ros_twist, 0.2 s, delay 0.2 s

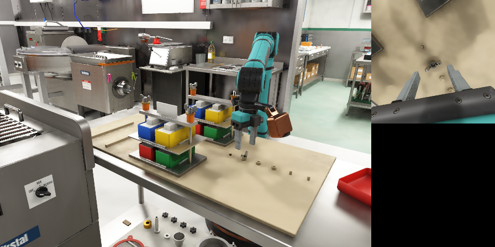R 677 7 76, 0 0 -100, -81 58 0, 61. Base. Camera 1561 106 465, -88 -32 -34, -35 94 1

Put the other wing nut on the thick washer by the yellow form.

twist: {linear: {x: -0.001, y: -0.001, z: -0.040}, angular: {x: -0.01, y: 0.02, z: 0.57}}
gripper: {position: 0.061}
cmd_vel: {linear: {x: 0.000, y: 0.000}, angular: {z: 0.00}}
